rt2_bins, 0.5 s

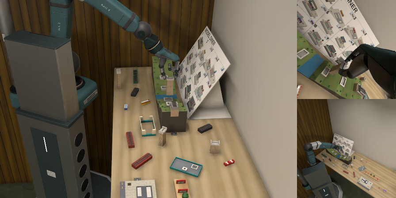R 202 -427 160, -10 -8 -99, 45 -89 3, 16, tips 15 25 124, 15 67 125, 6 45 63. Base. Camera -1026 -845 867, 78 33 -54, 39 -92 1

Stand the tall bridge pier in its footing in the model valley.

0 128 130 113 127 129 129 253 128 128 128 128 128 128 128 128 128 128 128 128
